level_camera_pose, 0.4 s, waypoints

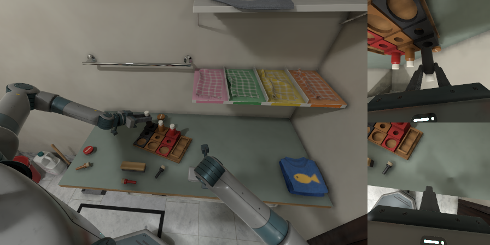R 71 687 343, 3 93 37, 99 0 -10, 0. L -240 698 754, 61 49 62, -73 4 69, 37. Base. Camera 834, -2 71 71, 100 3 0
R518672336503593537599500490000 L440674439561549562427504569037 B500500500

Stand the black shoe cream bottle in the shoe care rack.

R518672336504593538599500490000 L442678440563546562430500571000
